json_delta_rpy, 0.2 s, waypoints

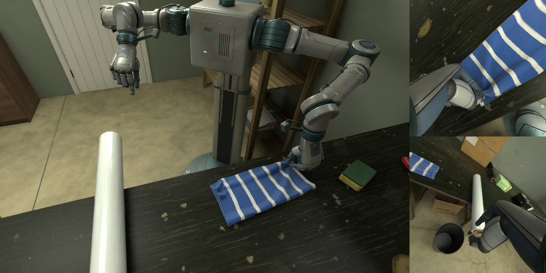R 467 -148 1016, 0 1 -100, 94 35 0, 11, tips 15 26 122, 15 68 123, 6 36 87, -8 31 78, -18 32 70. L 388 404 840, -33 -38 -86, -56 -66 50, 0, tips 16 -40 123, 17 -53 120, 7 -33 71, -8 -29 64, -17 -31 56. Camera 950 369 1410, -65 -34 -68, -46 89 0

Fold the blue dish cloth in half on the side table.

{"right": {"position": {"x": 0.1, "y": -0.1, "z": -0.1}, "grip": 0.11, "thumb": {"thumb_x": -0.1, "thumb_y": 0.1, "thumb_z": 0.0}, "index": {"index_x": -0.2, "index_y": -0.1, "index_z": 0.1}, "middle": {"middle_x": 0.0, "middle_y": 0.0, "middle_z": 0.1}, "ring": {"ring_x": -0.1, "ring_y": -0.1, "ring_z": -0.6}, "little": {"little_x": -0.2, "little_y": 0.2, "little_z": 0.1}}, "left": {"position": {"x": -1.5, "y": -2.6, "z": -1.4}, "rotation": {"roll": 2.3, "pitch": -1.6, "yaw": 6.0}, "thumb": {"thumb_x": 2.1, "thumb_y": -22.2, "thumb_z": -10.5}, "index": {"index_x": 3.9, "index_y": 18.3, "index_z": -7.8}, "middle": {"middle_x": 0.1, "middle_y": 0.3, "middle_z": -0.5}, "ring": {"ring_x": -0.2, "ring_y": -0.2, "ring_z": -1.1}, "little": {"little_x": 0.4, "little_y": 0.0, "little_z": 0.7}}}
